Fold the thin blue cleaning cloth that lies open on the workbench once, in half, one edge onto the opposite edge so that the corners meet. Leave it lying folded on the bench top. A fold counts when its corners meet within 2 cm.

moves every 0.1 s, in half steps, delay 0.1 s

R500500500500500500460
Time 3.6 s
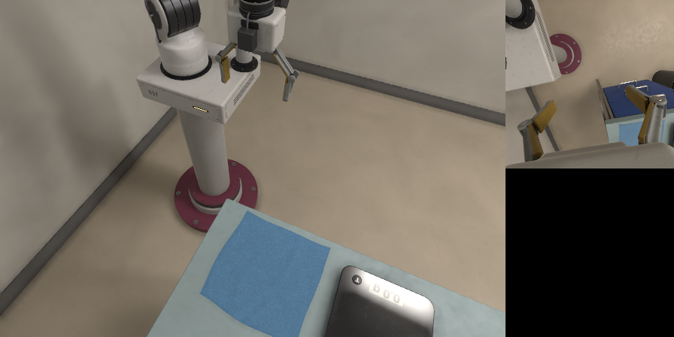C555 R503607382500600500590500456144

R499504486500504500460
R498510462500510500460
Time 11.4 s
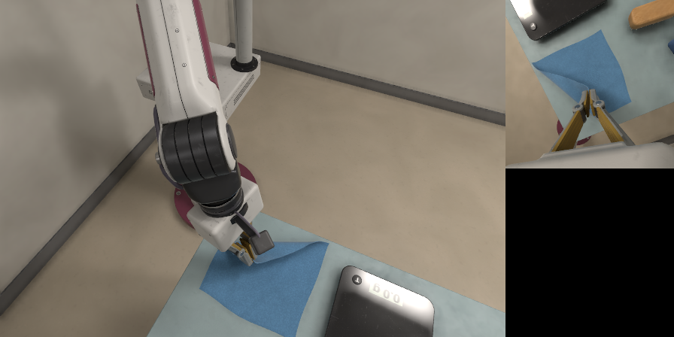C555 R496631291522597487431506428003

R461502462502540467500
R457504468501538465500
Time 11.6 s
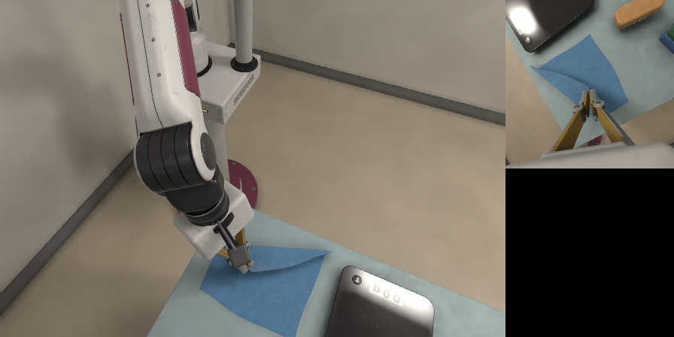C555 R494631288526595485426510433003

R453506474501536465500
R451508479500536463500
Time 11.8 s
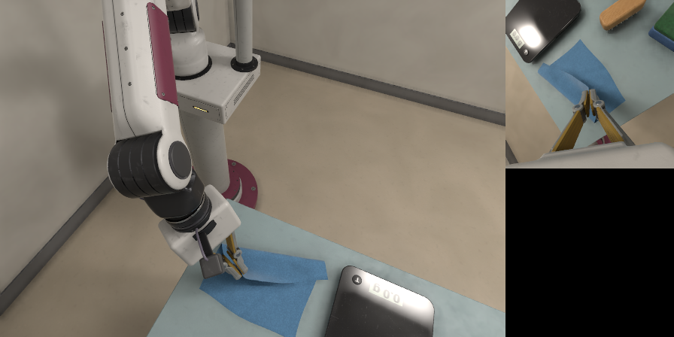C555 R491632286533593483421517441003

R448510484500536463500
R447514486502536462500
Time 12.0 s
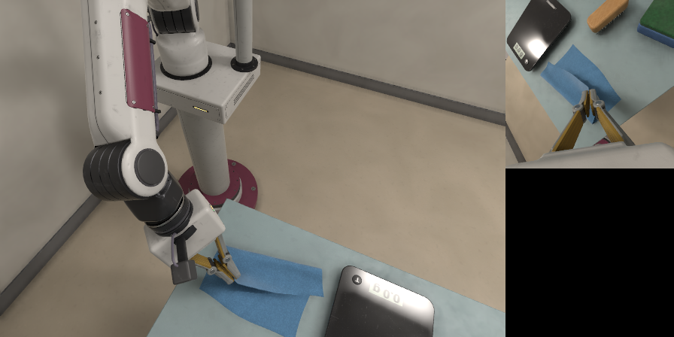C555 R487632285540589480418525449003

R447516491505534464500
R451518496506532465500
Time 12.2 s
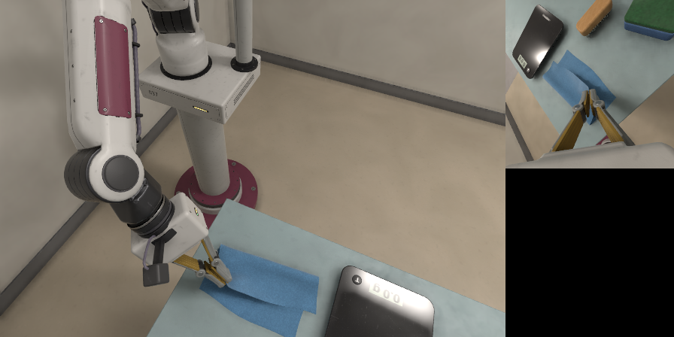C555 R482634283548584475416536459003

R458518497503526471500
R470512501503518480500
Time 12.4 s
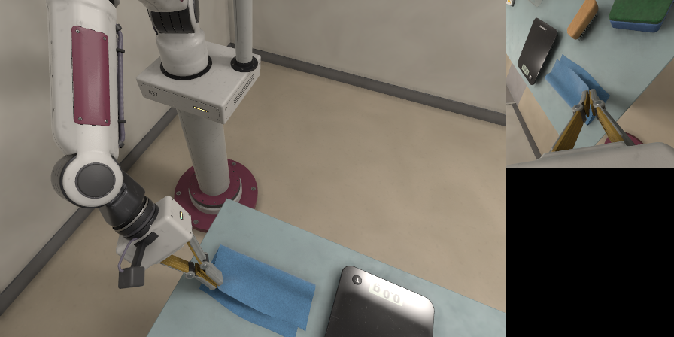C555 R480635283552581474416542464003

hold
hold
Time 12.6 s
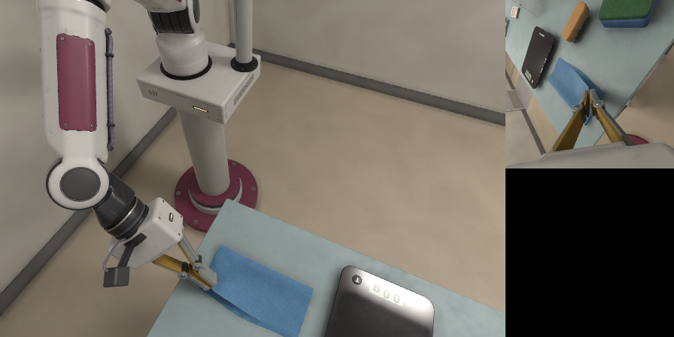C555 R477636283555578471417547469003

hold
hold
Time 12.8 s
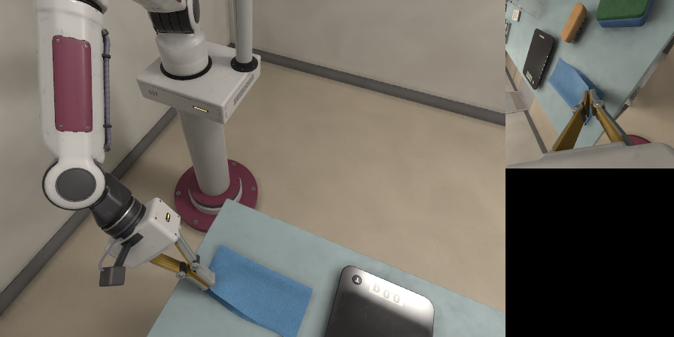C555 R477636283556578471418548470003

hold
R500502500500502500517
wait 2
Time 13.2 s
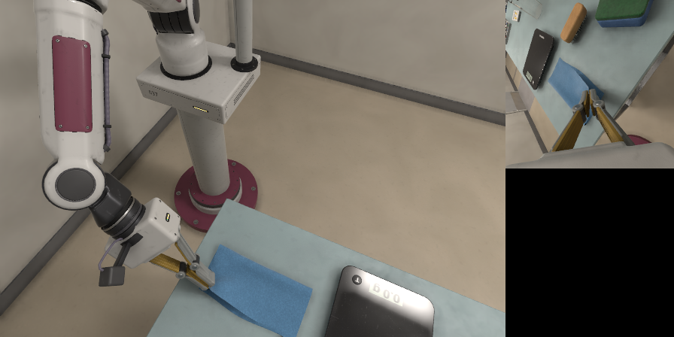C555 R477636283556578471417548470003

hold
hold
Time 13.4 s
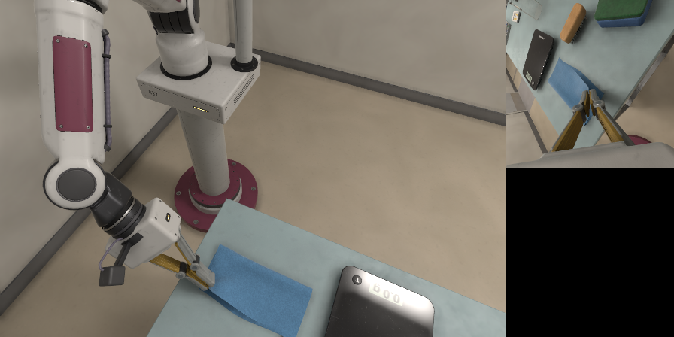C555 R477636283555578470417548470010

hold
R502496499501498504500
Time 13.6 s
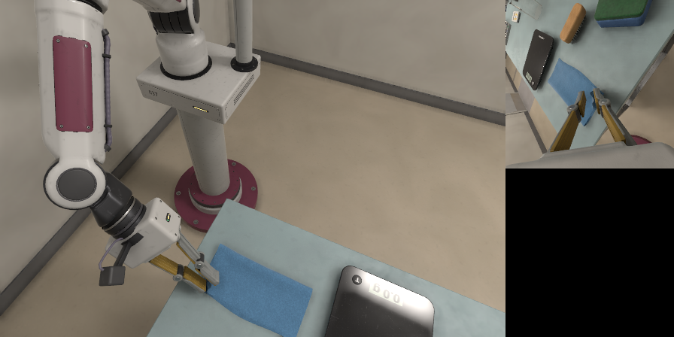C555 R477636283555578470417548470020

R502492499501496513500
R506486500503494525500
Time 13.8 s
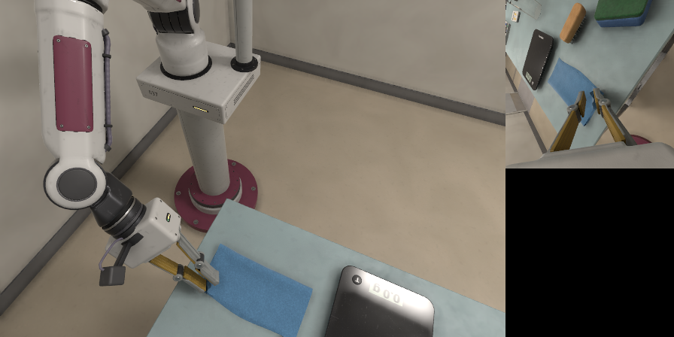C555 R477636283555579471417547470020

R508484499504492533500
R513482499505492539500
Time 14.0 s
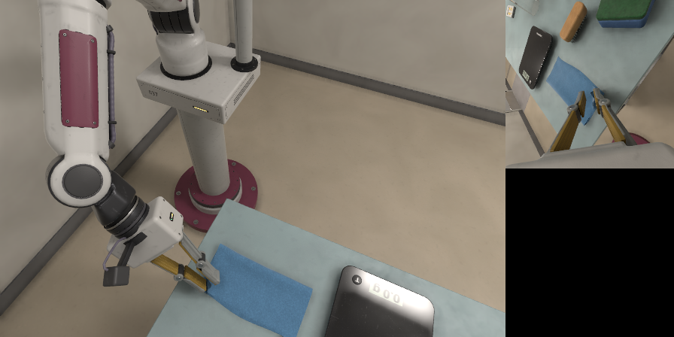C555 R477634283549583473414541469020

R517484500506492543500
R521486498504490543500
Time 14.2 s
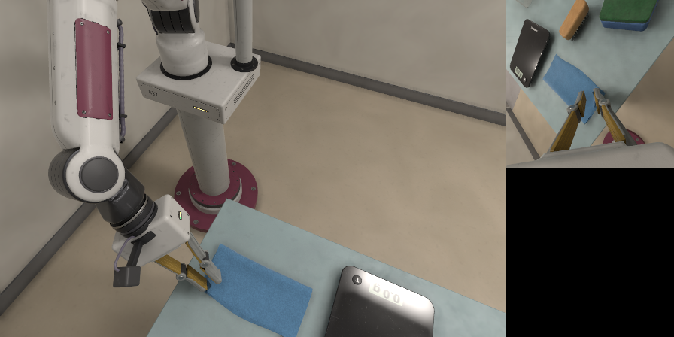C555 R478634283543587474412534467020

R523492497505488545500
R527496498504488543500
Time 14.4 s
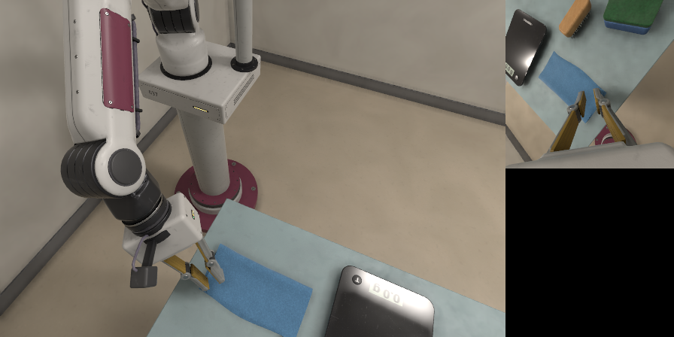C555 R480632283531592477409522465020

R530502499504486543500
R532504498504486542500
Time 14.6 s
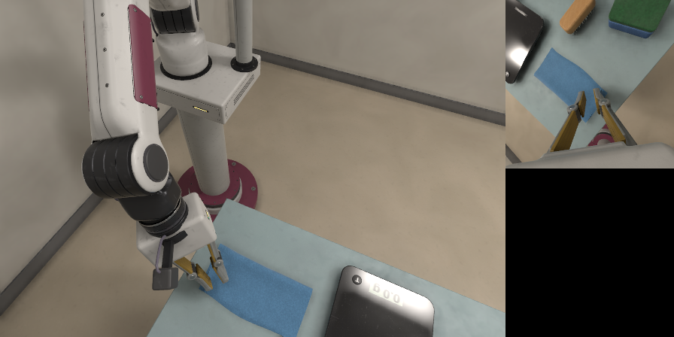C555 R482632283524595479408515463020

R534506499505486539500
R528506500504490531500
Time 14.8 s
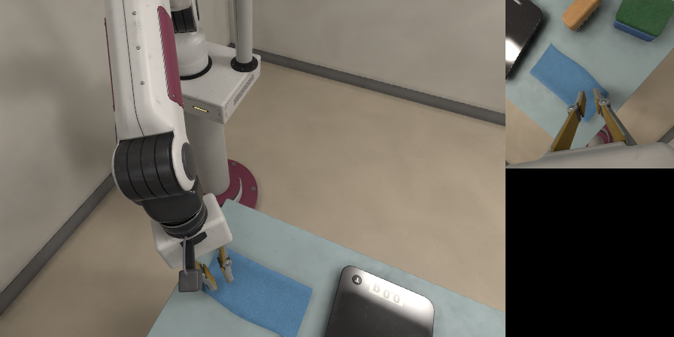C555 R484633283515597481409506459020

R519504499502494521500
hold
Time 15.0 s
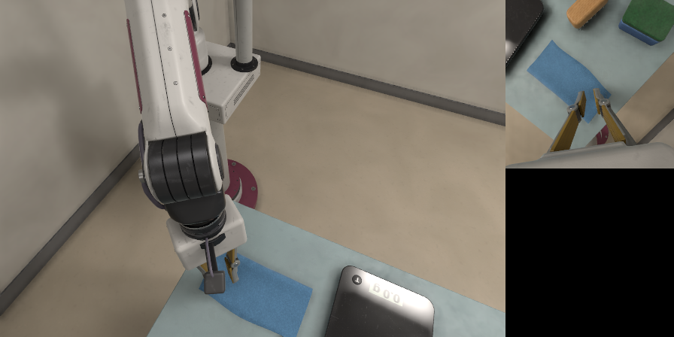C555 R486633283507598482410498457020

hold
hold
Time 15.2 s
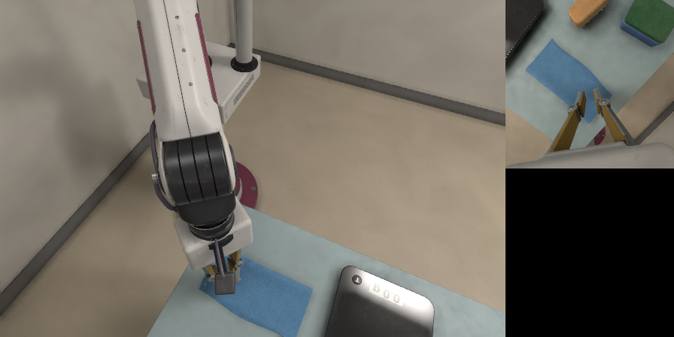C555 R487633283504598482410496456020

hold
R500510500500500500480
R497518499
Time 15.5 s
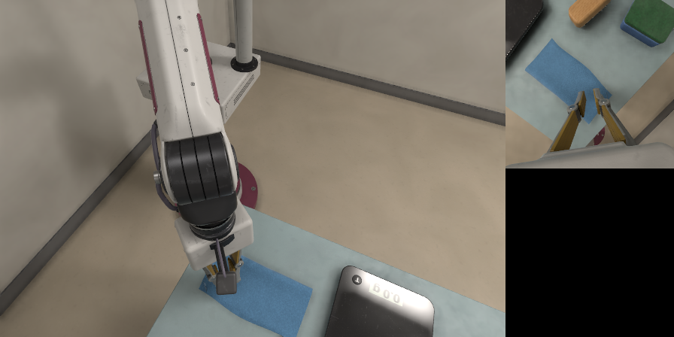C555 R487633283504598482410495456020

R487526494
R474526493
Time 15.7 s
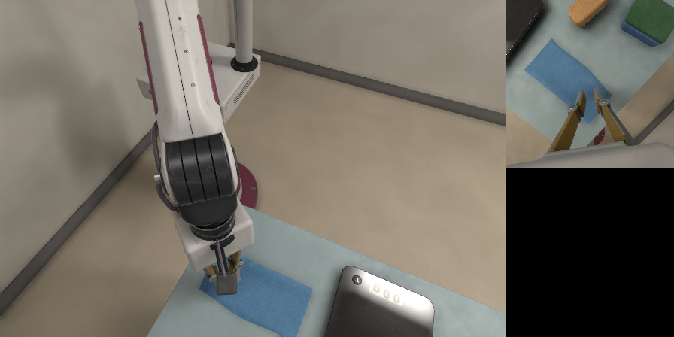C555 R487635283504598482410495456020

R461522488501500502500
R454516486
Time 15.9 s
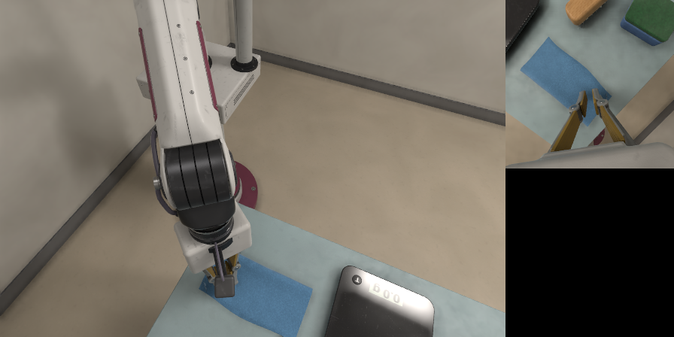C555 R485637282504598482410495456000

R451510485
R452506487
